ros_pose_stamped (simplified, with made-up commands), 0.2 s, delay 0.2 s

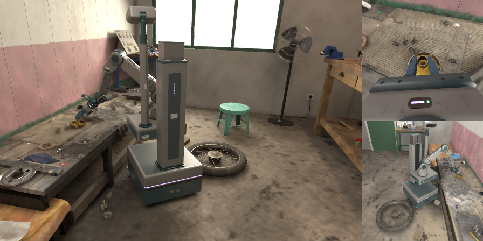R 347 550 84, 13 77 -62, 99 -17 0, 28. Base. Camera -1601 587 750, 85 -39 -35, -40 -91 3
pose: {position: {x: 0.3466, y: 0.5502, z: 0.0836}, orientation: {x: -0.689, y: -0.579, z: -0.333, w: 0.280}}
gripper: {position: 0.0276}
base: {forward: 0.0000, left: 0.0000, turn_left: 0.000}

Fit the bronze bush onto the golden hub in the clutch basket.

pose: {position: {x: 0.3476, y: 0.5523, z: 0.0802}, orientation: {x: -0.690, y: -0.578, z: -0.334, w: 0.279}}
gripper: {position: 0.0179}
